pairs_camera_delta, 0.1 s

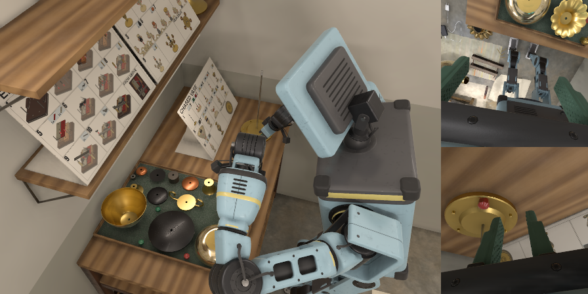R 192 -49 1630, -32 38 87, -68 55 -49, 30. L 75 142 1038, 1 67 74, 26 -72 65, 110. Base. Camera 1274, -1 -67 -74

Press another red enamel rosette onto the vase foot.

R: position x=-4 y=+8 z=-10 rotation rx=+0.0 ry=-2.0 rz=-2.2 | L: position x=+0 y=+0 z=+0 | base forward=+0 left=+0 turn_left=+0.0
